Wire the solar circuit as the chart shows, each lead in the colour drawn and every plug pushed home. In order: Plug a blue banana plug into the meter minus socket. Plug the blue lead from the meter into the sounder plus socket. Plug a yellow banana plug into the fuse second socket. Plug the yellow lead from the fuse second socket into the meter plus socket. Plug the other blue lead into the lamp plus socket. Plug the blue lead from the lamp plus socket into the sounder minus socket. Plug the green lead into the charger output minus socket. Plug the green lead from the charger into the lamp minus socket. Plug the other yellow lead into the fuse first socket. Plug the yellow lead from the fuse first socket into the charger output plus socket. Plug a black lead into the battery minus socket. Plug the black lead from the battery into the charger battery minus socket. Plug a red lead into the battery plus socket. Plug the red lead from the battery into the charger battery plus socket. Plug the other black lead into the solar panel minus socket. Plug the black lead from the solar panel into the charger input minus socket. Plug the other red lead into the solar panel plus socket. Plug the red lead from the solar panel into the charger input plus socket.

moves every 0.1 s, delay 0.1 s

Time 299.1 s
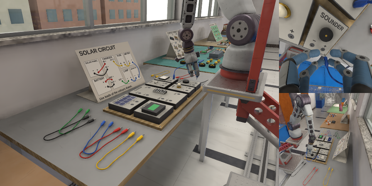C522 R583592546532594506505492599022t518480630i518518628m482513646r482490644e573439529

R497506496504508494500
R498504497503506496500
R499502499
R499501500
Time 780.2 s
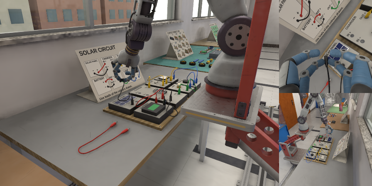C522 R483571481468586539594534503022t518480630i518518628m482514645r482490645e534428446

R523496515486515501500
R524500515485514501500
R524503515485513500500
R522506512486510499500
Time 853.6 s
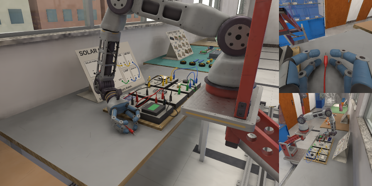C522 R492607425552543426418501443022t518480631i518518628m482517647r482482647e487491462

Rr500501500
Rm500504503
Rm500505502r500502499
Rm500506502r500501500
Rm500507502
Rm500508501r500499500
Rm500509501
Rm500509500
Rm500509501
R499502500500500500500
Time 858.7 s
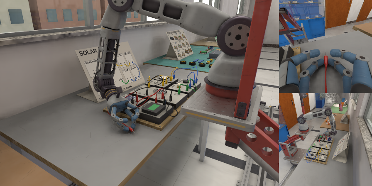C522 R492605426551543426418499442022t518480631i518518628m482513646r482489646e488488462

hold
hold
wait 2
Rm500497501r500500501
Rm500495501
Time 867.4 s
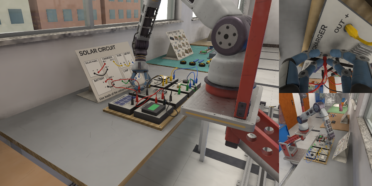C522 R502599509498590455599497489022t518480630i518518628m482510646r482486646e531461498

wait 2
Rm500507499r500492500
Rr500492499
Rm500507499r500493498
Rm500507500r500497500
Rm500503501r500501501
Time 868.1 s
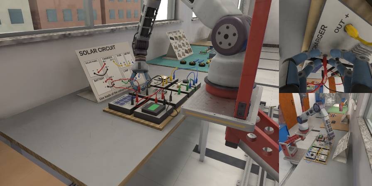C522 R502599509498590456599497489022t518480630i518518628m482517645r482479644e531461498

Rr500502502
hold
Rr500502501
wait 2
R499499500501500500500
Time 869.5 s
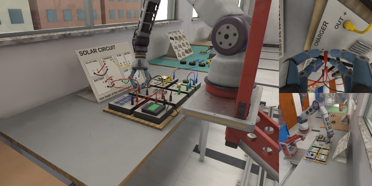C522 R501595509496593463599500489022t518480631i518518628m482518646r482482647e532456494

R500500500
hold
Rm500492500r500509500
hold
Rm500491500r500510499
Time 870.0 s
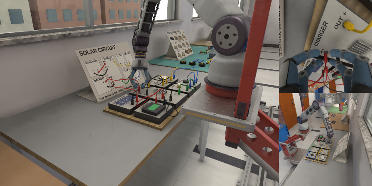C522 R501595509496593463599499489022t518480631i518518628m482514646r482487647e532455494

Rm500492499r500507499
Rm500491498r500509497
Rm500488497r500512496
Rm500487496r500514494
Rm500486494r500515493
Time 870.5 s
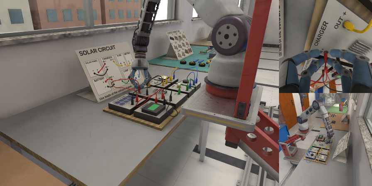C522 R501595509496593463599499489022t518480631i518518628m482510648r482490647e532455494

Rm500485493
hold
hold
R500502500
R500503500
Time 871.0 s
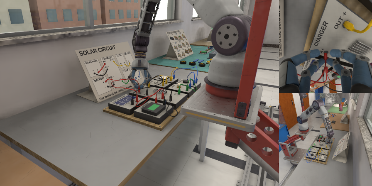C522 R501595509496593463599499489022t518480631i518518628m482510647r482490647e532455494

R500504500
R500505500
R500506500
R500506500
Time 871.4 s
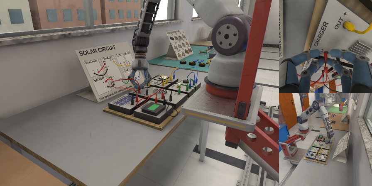C522 R501596509496593463599499489022t518480630i518518628m482510647r482490647e532456494

R500507499
R500507499
R500507499
R499507500m500495498r500505498
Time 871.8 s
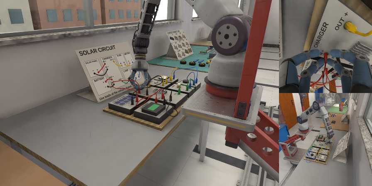C522 R501597509496593463599500489022t518480630i518518628m482510647r482490646e532457495

Rm500492497r500508497
Rm500488496r500512497
R500505499m500488497r500511498
hold
Rr500512497
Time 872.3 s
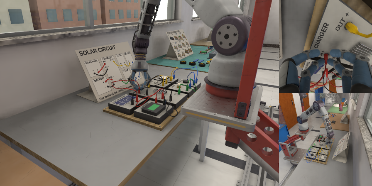C522 R501597509496593462599500489022t518480631i518518628m482512647r482490647e531457495

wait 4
R500503499
R500501499
R500499499
R500497499
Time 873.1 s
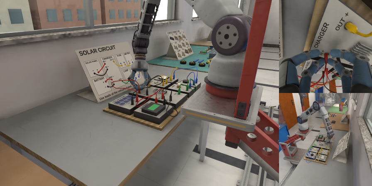C522 R501597509496593462599500489022t518480631i518518628m482512648r482491648e532457495

R500497499
Rm500490495r500504497
Rm500488495r500503497
Rm500486494
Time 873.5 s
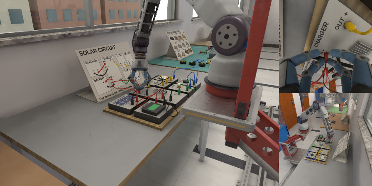C522 R501596509496593463599499489022t518480631i518518628m482511647r482490648e532456494

Rm500485493r500506496
Rm500495496r500498498
Rm500505499r500493499
Rm500507499r500493499
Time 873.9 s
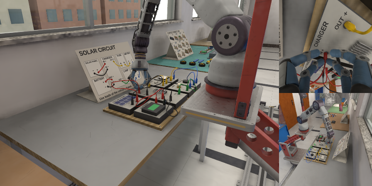C522 R501596509497593463599499489022t518480630i518518628m482509646r482488646e532456494

Rm500508500r500491501
Rm500508501r500497501
Rm500504501r500500501
hold
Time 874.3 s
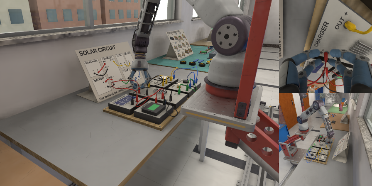C522 R501596509496593463599499489022t518480630i518518628m482518646r482480647e532456494

hold
Rm500499500
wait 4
R501494503
R501487506
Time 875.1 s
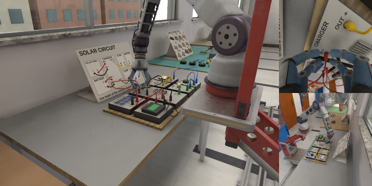C522 R501595509497593463599499489022t518480631i518518628m482518646r482482647e532456494

R502478510500501500500
R503472512500503500500
R505469513500506500500
R506469513500507500500
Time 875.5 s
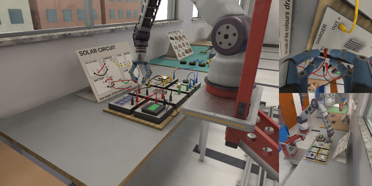C522 R502585514495593463599500485022t518480630i518518628m482518646r482482647e537450492

R505475510500507500500
R504481507500505500500
R501491503499503500500
hold
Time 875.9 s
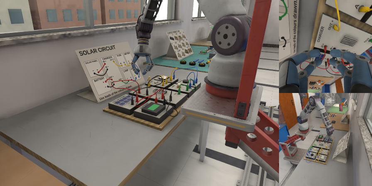C522 R504577517492593464597500478022t518480630i518518628m482518646r482482647e541445490

hold
hold
R503496501500502500500t500498501i500509503m500505492r500495492
R505490502500504500500t500490500i500513502m500514484r500487484
R508483505500507500500t500486503i500515505m500517489r500484488
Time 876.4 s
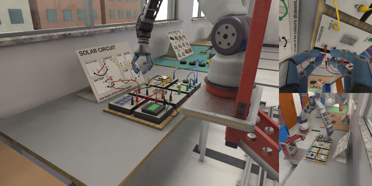C522 R504576517491593463597500476027t518479631i518522630m482518642r482481643e543444489

R509480507500509500500t500485507i500513508m500517499r500483499
R510478507500510500500t500487511i500509510m500515509r500485509
R509478506500511500500t500490512i500511513m500509511r500490511
R510478506500511500500t500491508i500511509m500511508r500489508
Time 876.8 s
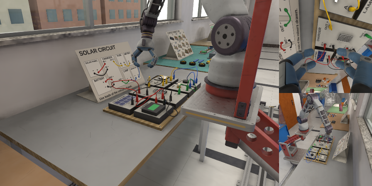C522 R507568519487593465593500464061t518461640i518538639m482539640r482461640e549439486

R511477506500510500500t500490504i500512505m500511504r500489504
R510477506500509499500t500489502i500511502m500512502r500488502
R510477505500509499500t500489501i500512501m500512501r500488501
R509477504501509499500t500488500i500512500m500512500r500488500
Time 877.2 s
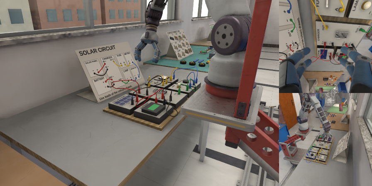C522 R511559522482593467587499451089t518448647i518552647m482552646r482447646e555434482

R510476504501509500500t500488500i500512500m500512500r500489500
R510476503501508500500t500489500i500511500m500512500r500489500
R511476502501508499500t500490500i500511500m500511500r500489500
R511476502501508499500t500490500i500508500m500508500r500491500
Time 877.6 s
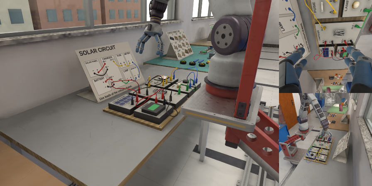C522 R515549523479593471580500441118t518433647i518567647m482568647r482433647e560429476

R510478502500508499500t500494500
R508482502500506499500
R506487502501505499500
R504493502
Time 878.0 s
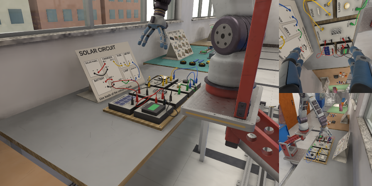C522 R519541524477594474574499433126t518426647i518574647m482574647r482426647e564425471

R501497501500501500500
hold
hold
hold
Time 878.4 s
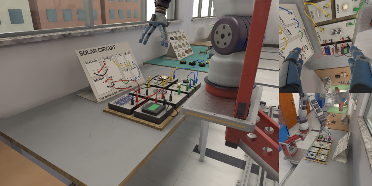C522 R520539525477594475573500432126t518426647i518574647m482574647r482426647e564425470

hold
hold
hold
hold
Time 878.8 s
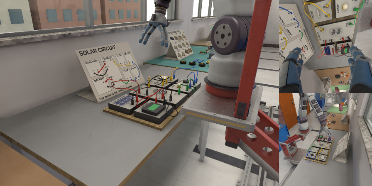C522 R520539525477594475573500432126t518426647i518574647m482574647r482426647e564425470

hold
hold
hold
hold
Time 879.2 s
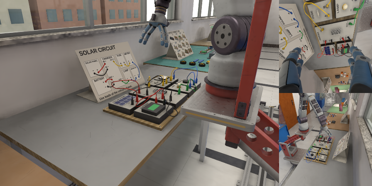C522 R520539525477594475573500432126t518426647i518574647m482574647r482426647e564425470

done
